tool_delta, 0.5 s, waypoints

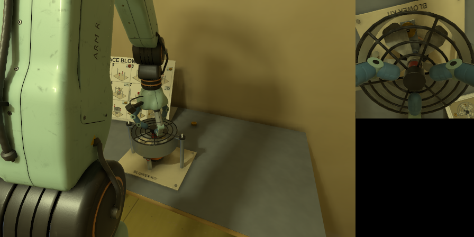R -79 382 550, -1 100 -1, -43 0 90, 40, tips 0 -28 132, 24 14 132, -24 14 133. Base. Camera 526, 0 53 85, 100 0 0

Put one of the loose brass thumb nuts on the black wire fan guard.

R458526472500500479499t500500501i500500500m500501500 B500500500
